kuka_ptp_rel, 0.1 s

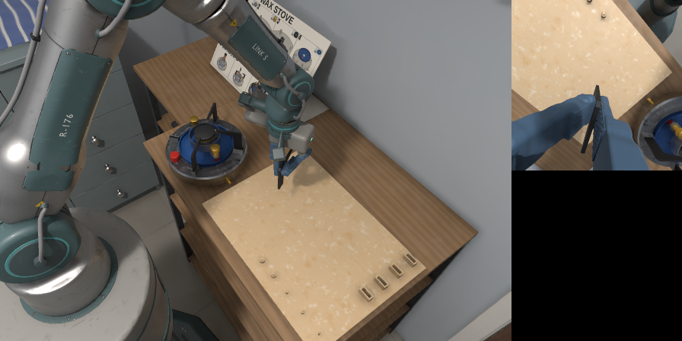R joints 9 29 116 0 34 -28, 507 -80 171, 0 0 -100, -33 94 0, 4. Torso joints 247. Camera 70 -460 893, 43 45 -78, 72 -69 -1

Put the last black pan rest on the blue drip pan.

PTP_REL {A1 -2.34, A2 -1.14, A3 1.06, A4 -0.28, A5 0.00, A6 6.59}
GRIP(0.3)
